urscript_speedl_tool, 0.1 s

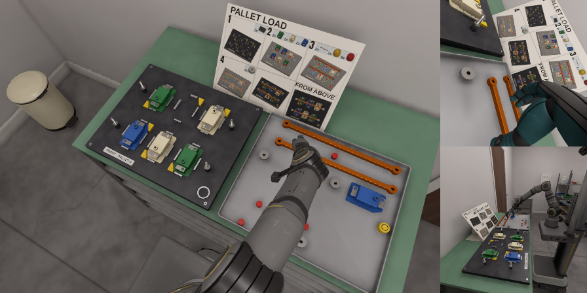R 178 769 332, 20 98 0, 2 0 100, 62, tips 12 2 104, 20 77 106, 5 76 105. Base. Camera 869, -6 90 44, 100 7 0

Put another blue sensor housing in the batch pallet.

speedl(in_tool([-0.252, -0.076, 0.076, 0.17, -0.06, 0.52]), a=5)
rq_move(58)
set_thumb([0.000, 0.000, 0.000])
set_index([0.000, 0.000, 0.000])
set_middle([0.000, 0.000, 0.000])
set_base([0.000, 0.000, 0.00])
